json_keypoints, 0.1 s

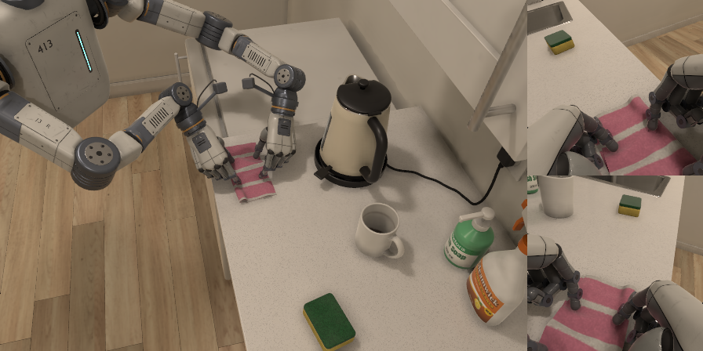R 419 125 925, 30 34 -89, 75 -66 0, 35, tips 16 12 125, 16 81 126, 7 44 74, -10 40 66, -21 39 59. L 466 174 925, -29 -27 -92, -68 73 0, 33, tips 17 -13 124, 15 -78 125, 6 -44 74, -10 -40 66, -22 -39 59. Camera 869 -461 1782, -34 55 -77, 85 53 0
{"right": {"points": [383.3, 84.4, 1031.6, 398.9, 143.2, 924.5, 440.0, 106.7, 924.6], "thumb": [16.0, 12.4, 124.5], "index": [15.5, 80.9, 125.8], "middle": [6.6, 43.7, 74.3], "ring": [-10.0, 40.3, 65.7], "little": [-21.5, 39.0, 59.1]}, "left": {"points": [501.3, 206.7, 1034.5, 448.1, 193.1, 924.6, 483.9, 154.6, 924.6], "thumb": [17.0, -13.1, 124.4], "index": [15.3, -77.6, 125.3], "middle": [6.3, -43.8, 74.3], "ring": [-9.7, -40.2, 65.9], "little": [-21.5, -38.8, 59.4]}}

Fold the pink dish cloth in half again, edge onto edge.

{"right": {"points": [384.4, 84.8, 1027.8, 405.5, 137.5, 920.4, 434.1, 112.1, 920.4], "thumb": [15.6, 15.4, 124.5], "index": [14.5, 76.6, 125.8], "ring": [-10.0, 40.8, 65.2], "little": [-21.4, 39.5, 58.7]}, "left": {"points": [500.6, 207.3, 1030.4, 449.2, 191.5, 920.6, 481.3, 157.1, 920.5], "thumb": [14.8, -16.9, 124.3], "index": [15.3, -72.7, 125.3], "middle": [6.3, -43.7, 74.2], "ring": [-9.8, -40.2, 66.0], "little": [-21.2, -39.0, 58.9]}}
